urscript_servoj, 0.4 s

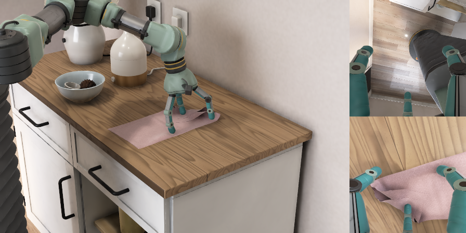R joints 95 0 108 97 71 67 -21, 409 -568 24, 0 -24 -97, 9 97 -24, 118, tips 0 -66 146, 61 35 146, -56 33 147. L joints 117 38 -78 124 -99 125 -42, 331 148 298, 0 0 -100, 0 -100 0, 142, tips 0 82 147, 71 -41 147, -71 -41 147. Torso joints 298. Camera -1073 -762 757, 89 14 -44, 15 -99 0
servoj([1.6552, 0.0044, 1.8931, 1.6974, 1.2341, 1.1764, -0.3578]) # right
rq_move(43) # right
set_thumb([0.000, -0.066, 0.146]) # right
set_index([0.061, 0.035, 0.146]) # right
set_middle([-0.056, 0.033, 0.147]) # right
servoj([2.0488, 0.6671, -1.3621, 2.1670, -1.7336, 2.1806, -0.7383]) # left
rq_move(0) # left
set_thumb([0.000, 0.082, 0.147]) # left
set_index([0.071, -0.041, 0.147]) # left
set_middle([-0.071, -0.041, 0.147]) # left
set_torso([0.298])

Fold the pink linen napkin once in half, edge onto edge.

servoj([1.6513, 0.0128, 1.8877, 1.6707, 1.2256, 1.1814, -0.3395]) # right
rq_move(21) # right
set_thumb([0.000, -0.073, 0.147]) # right
set_index([0.067, 0.039, 0.146]) # right
set_middle([-0.063, 0.036, 0.147]) # right
